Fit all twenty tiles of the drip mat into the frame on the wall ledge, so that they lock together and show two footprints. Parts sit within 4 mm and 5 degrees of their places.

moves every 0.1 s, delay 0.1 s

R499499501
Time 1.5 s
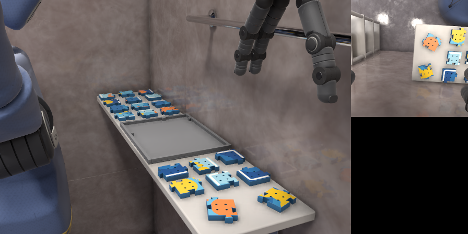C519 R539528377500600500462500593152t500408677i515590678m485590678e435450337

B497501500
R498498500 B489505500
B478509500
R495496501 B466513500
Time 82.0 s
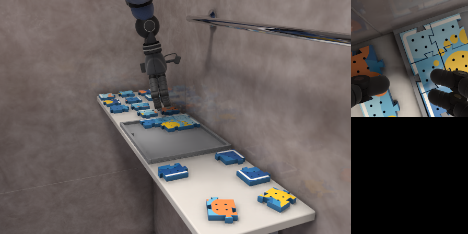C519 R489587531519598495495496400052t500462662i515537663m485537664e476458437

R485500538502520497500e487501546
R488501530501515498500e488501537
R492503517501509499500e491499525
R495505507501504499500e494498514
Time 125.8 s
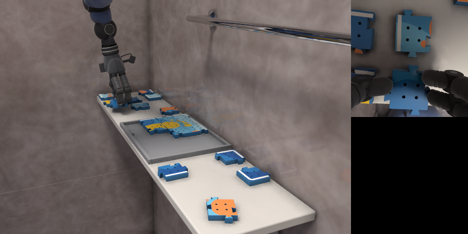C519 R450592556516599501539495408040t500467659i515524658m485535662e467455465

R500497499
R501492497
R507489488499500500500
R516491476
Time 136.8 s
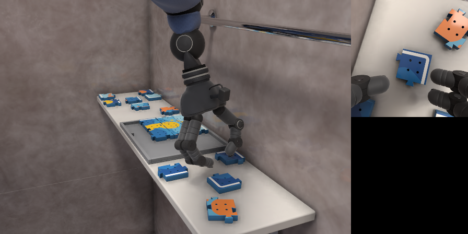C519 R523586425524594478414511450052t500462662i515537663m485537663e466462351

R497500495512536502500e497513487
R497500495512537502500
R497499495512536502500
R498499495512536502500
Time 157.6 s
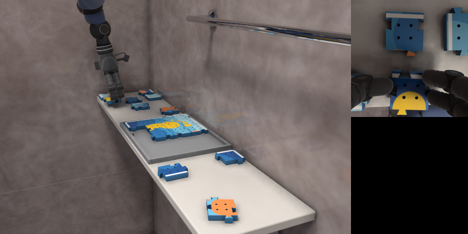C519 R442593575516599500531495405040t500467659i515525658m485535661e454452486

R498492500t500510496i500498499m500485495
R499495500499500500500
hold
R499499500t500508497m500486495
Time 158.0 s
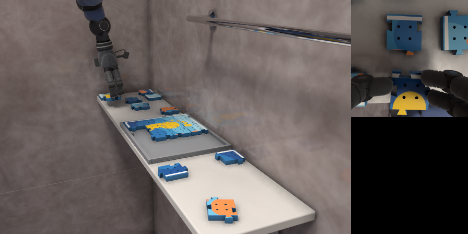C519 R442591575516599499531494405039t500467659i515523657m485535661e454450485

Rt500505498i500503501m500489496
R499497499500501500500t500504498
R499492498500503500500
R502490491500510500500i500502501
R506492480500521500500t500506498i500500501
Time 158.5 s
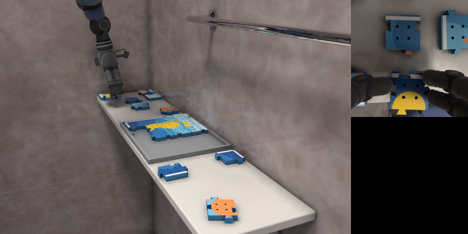C519 R442590575516599499530494405041t500467659i515525658m485535661e454450485

R509496471500530501500t500508497i500499500m500489496
R511499467500536501500i500498499m500488496e517509478
R511500465499539501500t500509497i500498499
R511500466499538501500t500510496i500497499m500486495
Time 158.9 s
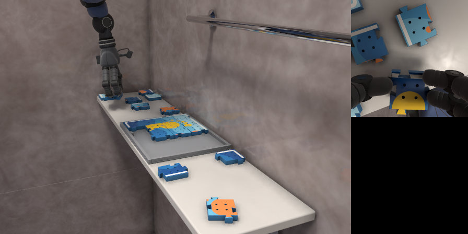C519 R446588564513599494489495401041t500466659i515525658m485535661e460451476

R511500466499538501500t500511496e513503476
R512499465499539501500e510496475
R511498466499539501500e514502470
R512499464499540501500e519511463
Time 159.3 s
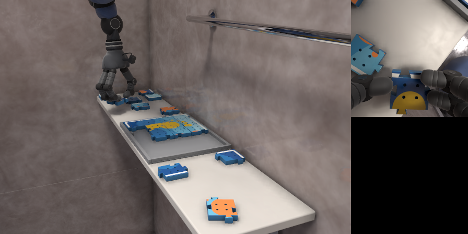C519 R451588549506599487438494422039t500467660i515523658m485535662e466452465

R513500464500538501500e520515459
R514500463500538501500e514502459
R513500463500539501500e511498458
R511499464500539501500e513507453
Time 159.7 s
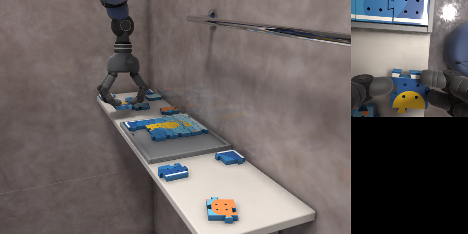C519 R456589533497599487405493469039t500467660i515522658m485535662e473455447

R511499464500539501500e515516448
R511500464500538500500e513517447
R511499464500539500500e510516446
R510499465500539501500e508516445
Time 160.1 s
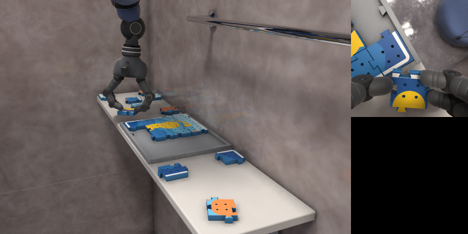C519 R461589517490599491404493526039t500467660i515522658m485535662e478459425

R511498465500538500500e505515445
R511500465500537500500e503517444
R510501468500534500500e500515450
R508502473500529500500e499514457
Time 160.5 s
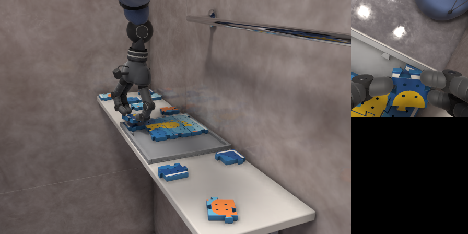C519 R466589502487599499433492574039t500467660i515522658m485535662e481465402

R505504482500520500500e499512471
R502508491500511500500e500510485
R500507498
R499503500t500508496i500501500
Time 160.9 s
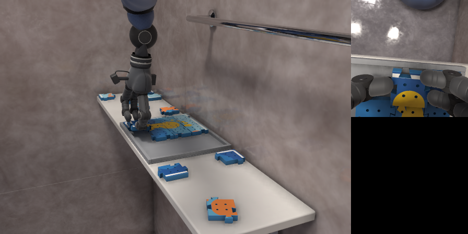C519 R469591494487599504460491591039t500467660i515522658m485535662e480469389

Rt500505498i500503501m500488495
Rt500504498i500504501m500489495
hold
R499499502499499499500m500490496
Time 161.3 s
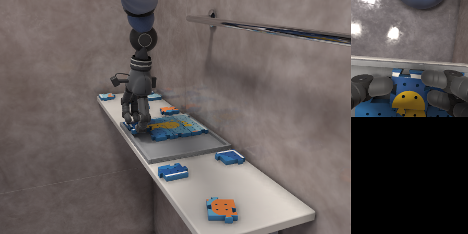C519 R469592493487599504460492591040t500467660i515524658m485535661e480470388

R499498503498498498500t500506498
R499499504497498498500t500507497i500499500m500490496
R499501503t500509497i500498500m500489496
R499504501499499499500m500488496
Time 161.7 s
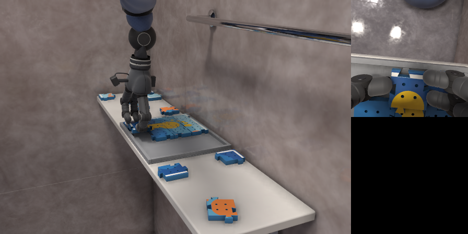C519 R469592494489599501458494591041t500466660i515526658m485534661e480469392

R499504500t500511496i500497499m500487495
R499503500t500509497i500499500m500488496
Rt500506498i500502501m500490497
Rt500505498
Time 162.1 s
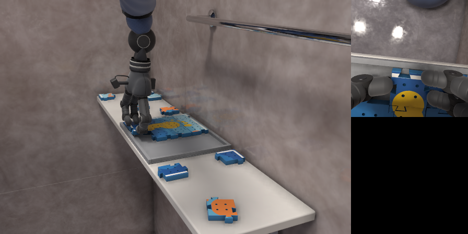C519 R469594494490599500457495590039t500467660i515523658m485535661e481470393

hold
hold
Ri500501500
R500498501
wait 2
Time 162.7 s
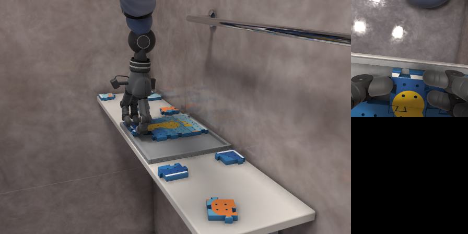C519 R470594494490599500457495590041t500467660i515526659m485535661e481470393

R500499500
hold
Rm500489496
Rt500506498i500499500m500488496
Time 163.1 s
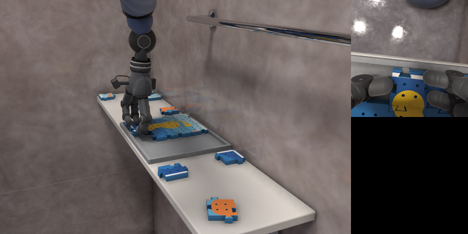C519 R470594495490599500457495590041t500467660i515526659m485535661e481470393

Rt500505498m500491497
R499498500t500502499m500497499
R499496500t500499500i500501500m500501501
R499495501t500497500i500503500m500502504
R499495501t500496500i500505500m500504506
R499494501t500495502i500510504m500504507
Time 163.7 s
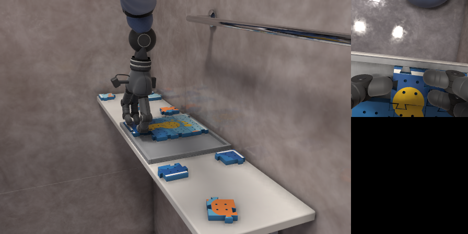C519 R470593495490599500457495590043t500466660i515527659m485537664e481469393

R499492501m500501501
R498491501i500506504m500498497
R498492501i500503502
R498494501t500501500
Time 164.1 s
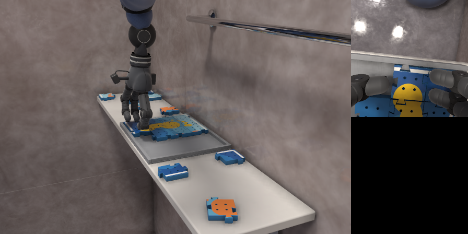C519 R470591495490599500457496590052t500462662i515536663m485538665e480468393

R499495501t500500501
hold
Rt500499500
R499498500
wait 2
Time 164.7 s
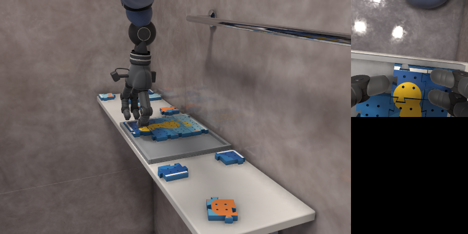C519 R470589495490599500457496590053t500461662i515537664m485537664e480467393

hold
R500494499
R501489495
R507490480500501501500e495494477
R513495464500501502500
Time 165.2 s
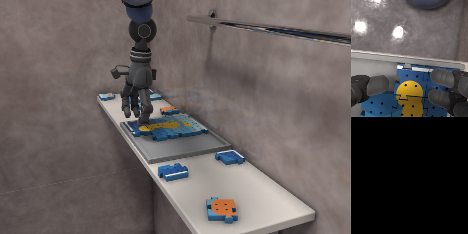C519 R471587493490599500457495590053t500461662i515537664m485537664e480466391

R517501452500501503500
R518504447499500503500e490506451
R520503445499500503500e488505454
R520501447498501503500e487504456
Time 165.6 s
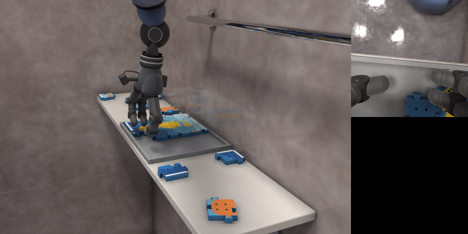C519 R478588472485599500458494591053t500461662i515537664m485537664e476467373

R519501447498501503500e486505458
R518503447498500503500e486506462
R519502448499501502500e486507466
R520501450499501502500e486506468
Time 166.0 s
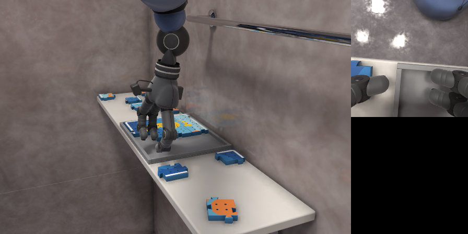C519 R487589449481598499460493591053t500461662i515537664m485537664e469468355

R518500456499500502500e489505477
R514502465498500502500e492504483
R508503480e497504493
R503504490e499504496
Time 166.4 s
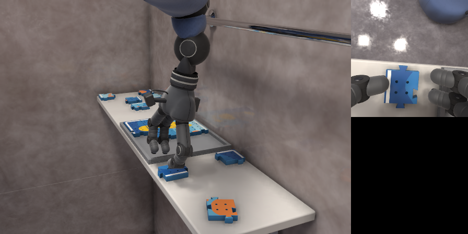C519 R494590432477597499461492592053t500461662i515537664m485537664e464470343

R500503497e501503500
hold
hold
hold
hold
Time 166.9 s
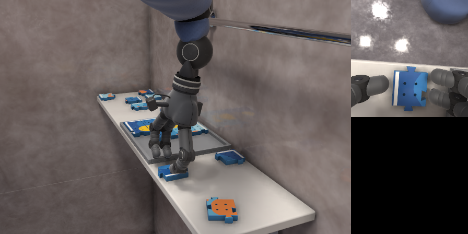C519 R494591430478597498461493592053t500461662i515537664m485537664e464471342

hold
R498498502
hold
hold
hold
